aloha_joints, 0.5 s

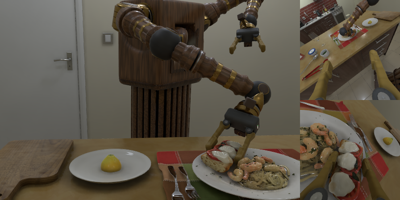R joints 76 29 74 61 50 99 122, 553 -406 39, -4 -79 -61, -98 -8 17, 64. L joints 140 47 31 141 -26 10 123, 383 70 275, 37 -79 -49, -92 -37 -9, 100. Torso joints 529. Camera 909 -1105 339, -64 74 -21, 75 66 0
[2.445, 0.823, 0.541, 2.460, -0.453, 0.172, 2.142, 1.00, 1.329, 0.499, 1.284, 1.069, 0.876, 1.726, 2.128, 0.64, 0.529]

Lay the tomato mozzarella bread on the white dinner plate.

[2.446, 0.823, 0.541, 2.461, -0.453, 0.172, 2.142, 1.00, 1.347, 0.511, 1.287, 1.101, 0.882, 1.749, 2.130, 0.68, 0.529]
